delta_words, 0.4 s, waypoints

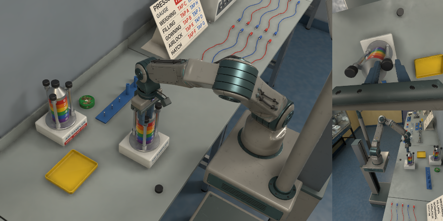R 9 1008 952, 0 100 0, -63 0 -78, 34. Base. Camera 1249, 6 71 70, 100 -8 0

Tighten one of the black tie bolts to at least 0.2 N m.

R ccw 33 B500500500
